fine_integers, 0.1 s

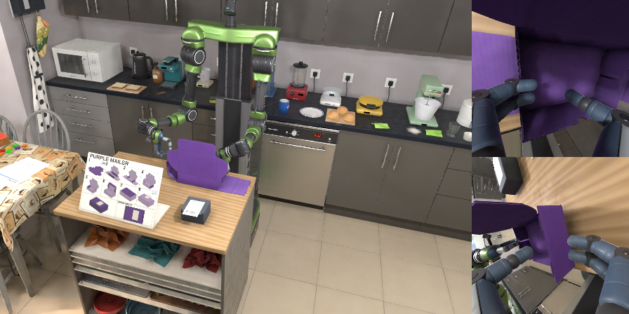R 520 -215 134, 32 64 -70, -15 -69 -71, 48, tips 0 -33 130, 12 32 131, -12 33 131. L 522 74 70, 12 -38 -92, -4 -93 37, 40, tips 0 29 130, 12 -26 130, -12 -29 131. Base. Camera 2192 637 1249, -82 -22 -52, -28 96 4
51959,-21491,13358,-23379,3416,-3090,4815,0,-3308,12970,1152,3169,13082,-1151,3265,13067,52207,7387,6958,27517,-280,1752,3953,0,2904,12958,1152,-2616,12981,-1152,-2901,13145,0,0,0

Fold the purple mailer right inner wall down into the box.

52332,-24108,7457,-21732,4700,-2533,4837,0,-3327,12975,1152,3191,13084,-1151,3231,13103,52125,7336,6231,27354,-277,1649,4455,0,2911,12951,1151,-3188,13275,-1152,-3321,13289,1,-2,0
